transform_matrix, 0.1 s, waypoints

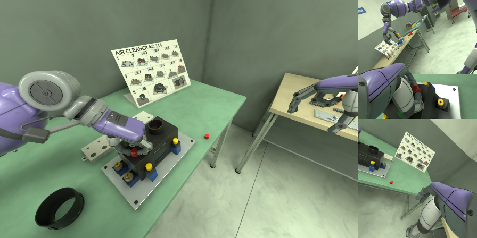R 438 -348 1052, 0 0 -100, 90 44 0, 75, tips 15 2 124, 24 92 125, 6 91 125, -10 40 66. L 387 120 961, 0 -3 -100, -3 100 -3, 5, tips 18 -32 106, 18 -60 108, 6 -44 65, -10 -42 58. Base. Head 0 41. Camera 186 0 1268, 75 0 -66, 0 -100 0
right matrix: -0.442 0.897 -0.002 0.438 0.897 0.442 0.000 -0.348 0.001 -0.001 -1.000 1.052; gripper: 0.075; thumb: 0.015 0.002 0.124; index: 0.024 0.092 0.125; middle: 0.006 0.091 0.125; ring: -0.010 0.040 0.066
left matrix: -1.000 -0.032 0.001 0.387 -0.032 0.999 -0.030 0.120 0.000 -0.030 -1.000 0.961; gripper: 0.005; thumb: 0.018 -0.032 0.106; index: 0.018 -0.060 0.108; middle: 0.006 -0.044 0.065; ring: -0.010 -0.042 0.058
base: 0.000 0.000 0.000
head: 0.002 0.720

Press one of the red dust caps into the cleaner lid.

right matrix: -0.442 0.897 -0.002 0.439 0.897 0.442 0.000 -0.347 0.001 -0.001 -1.000 1.052; middle: 0.006 0.092 0.125
left matrix: -0.999 -0.033 0.002 0.387 -0.033 0.999 -0.033 0.120 -0.001 -0.033 -0.999 0.954; gripper: 0.000; thumb: 0.018 -0.035 0.105; index: 0.019 -0.053 0.105; ring: -0.010 -0.043 0.057
base: 0.000 0.001 0.001
head: 0.005 0.706
